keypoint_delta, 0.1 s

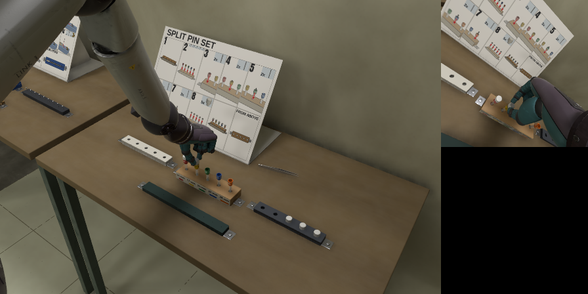R -61 645 791, 4 100 5, 59 -6 81, 3, tips 15 35 124, 16 60 125, 7 45 62, -10 43 56, -22 42 51. Base. Camera 725, 0 61 79, 100 0 0

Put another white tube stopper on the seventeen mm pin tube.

R500509500502499505497499497t502513496i502488496m500500500r500500500l500500500 B500500500
